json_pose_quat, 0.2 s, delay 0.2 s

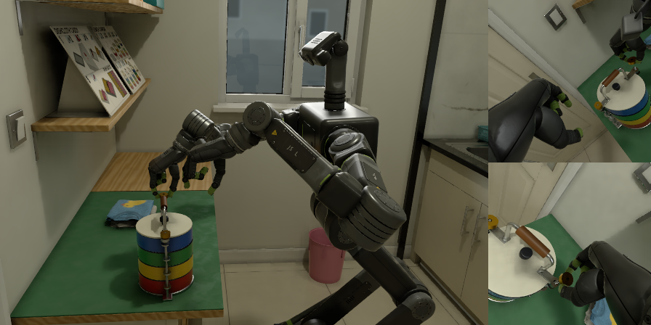R 529 95 234, 2 -2 -100, 96 26 1, 11, tips 15 29 124, 15 64 126, 7 45 63, -11 43 56, -22 42 51. L 427 313 340, 20 -4 -98, -96 20 -21, 26, tips 15 -18 124, 15 -75 125, 6 -44 74, -10 -40 66, -21 -39 60. Base. Camera 432 1233 700, -11 -94 -31, -99 11 3
{"right": {"position": [0.529, 0.095, 0.234], "rotation": [0.016, 0.607, 0.794, -0.003], "gripper": 0.011, "thumb": [0.015, 0.029, 0.124], "index": [0.015, 0.064, 0.126], "middle": [0.007, 0.045, 0.063], "ring": [-0.011, 0.043, 0.056], "little": [-0.022, 0.042, 0.051]}, "left": {"position": [0.427, 0.313, 0.340], "rotation": [0.067, -0.629, 0.770, -0.081], "gripper": 0.026, "thumb": [0.015, -0.018, 0.124], "index": [0.015, -0.075, 0.125], "middle": [0.006, -0.044, 0.074], "ring": [-0.010, -0.040, 0.066], "little": [-0.021, -0.039, 0.060]}, "base": [0.000, 0.000, 0.000]}

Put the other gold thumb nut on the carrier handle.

{"right": {"position": [0.531, 0.094, 0.224], "rotation": [0.016, 0.605, 0.796, -0.015], "gripper": 0.000, "thumb": [0.016, 0.039, 0.122], "index": [0.016, 0.053, 0.122], "middle": [0.007, 0.045, 0.062], "ring": [-0.010, 0.043, 0.057], "little": [-0.021, 0.042, 0.051]}, "left": {"thumb": [0.016, -0.018, 0.124], "index": [0.015, -0.076, 0.125], "middle": [0.006, -0.044, 0.073]}}
